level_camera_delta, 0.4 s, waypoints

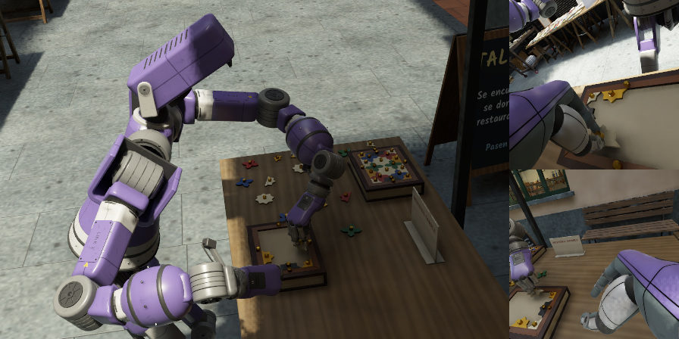R -58 923 1069, -2 71 71, 100 0 2, 15, tips 15 26 124, 15 68 125, 6 44 74, -10 40 66. L 34 1046 1360, 0 100 -1, 75 1 67, 1, tips 15 -36 125, 16 -57 126, 7 -45 64, -10 -43 57. Base. Camera 1135, -4 51 86, 100 9 0

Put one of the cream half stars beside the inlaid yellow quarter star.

R500500500500500500499t500500500i500500500m500500500r500500500 L507514491500503499499t501494498i501506498m500501501r499500501 B500500500
